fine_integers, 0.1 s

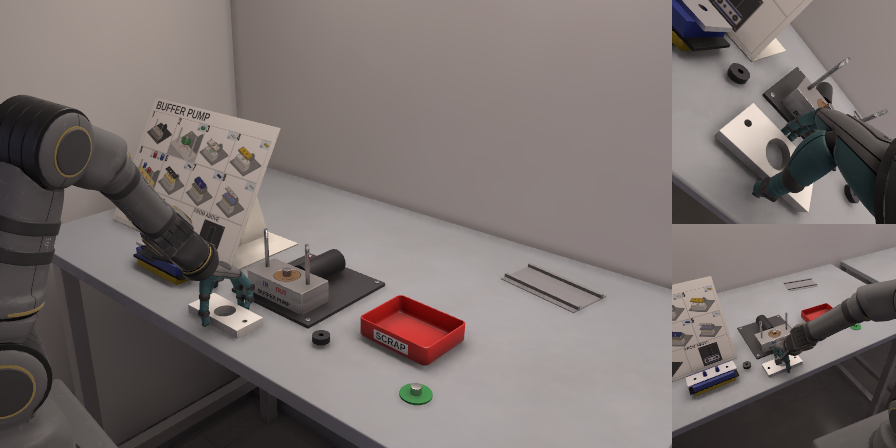R 454 164 866, 0 0 -100, 99 13 0, 69, tips 13 -2 104, 18 79 105, 4 80 105. Base. Camera -79 -747 1459, 60 70 -38, 76 -65 0
45367,16355,86612,20767,23563,25,6850,1303,-154,10397,1798,7931,10541,371,7981,10528,0,0,0

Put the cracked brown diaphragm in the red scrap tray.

46104,16269,89203,20769,23561,23,4975,1304,1119,10453,1799,6919,10541,371,6964,10528,-3,13,-1
